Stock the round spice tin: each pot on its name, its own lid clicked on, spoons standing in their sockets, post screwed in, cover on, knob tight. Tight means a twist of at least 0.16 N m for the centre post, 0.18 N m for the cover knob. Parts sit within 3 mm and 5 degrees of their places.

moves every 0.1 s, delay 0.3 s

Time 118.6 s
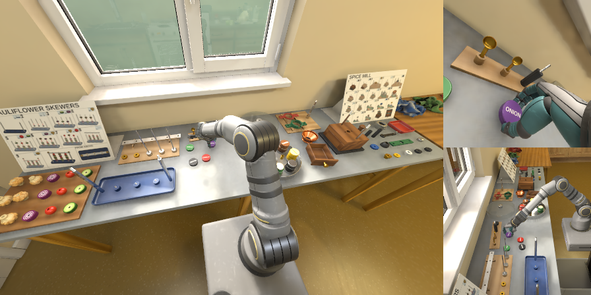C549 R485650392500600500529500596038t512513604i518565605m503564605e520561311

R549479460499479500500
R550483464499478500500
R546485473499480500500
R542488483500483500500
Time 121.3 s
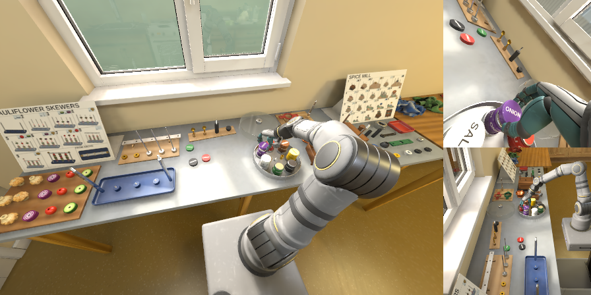C548 R552636376500600500447500585038t513513604i518565605m503564605e554552288

R500510500
R500509500
R500506501
hold
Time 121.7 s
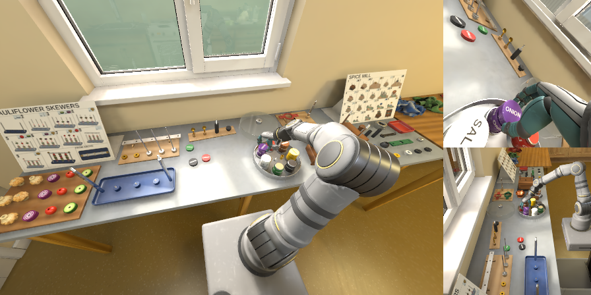C548 R552640376500600500447500585038t513513604i518565605m503564605e556553290

hold
R500504500
Rt504526494
hold
R500500501
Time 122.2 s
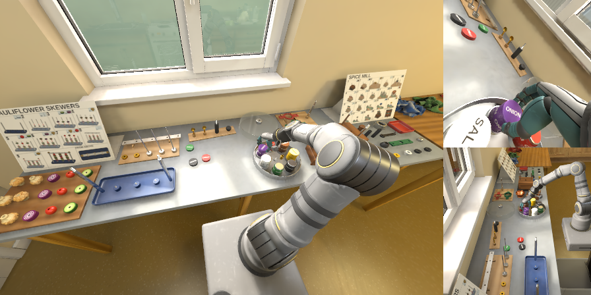C548 R552641377500600500447500585038t513513604i518564605m503563605e556554290

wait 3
R500500501500500500500
hold
hold
R500500500
